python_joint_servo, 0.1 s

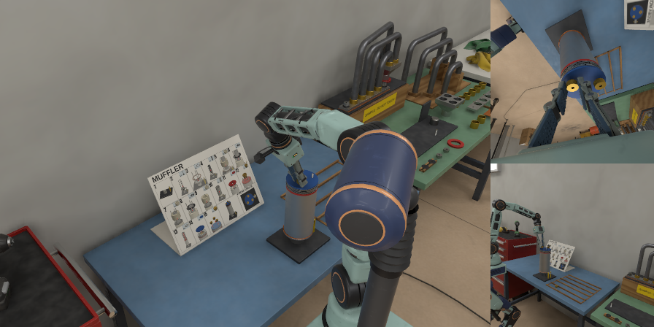R joints 31 4 19 106 -29 71 98, 402 -205 318, -6 -43 -90, 99 -17 1, 24. Torso joints 278. Base. Camera -304 685 1144, 60 -56 -57, -68 -73 0
arm.servo_j([0.534, 0.076, 0.336, 1.854, -0.499, 1.236, 1.711])
arm.gripper.move(0.024)
torso.move(0.278)
base.move(0.000, 0.000, 0.000)

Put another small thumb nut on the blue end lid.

arm.servo_j([0.532, 0.078, 0.337, 1.856, -0.501, 1.233, 1.716])
arm.gripper.move(0.038)
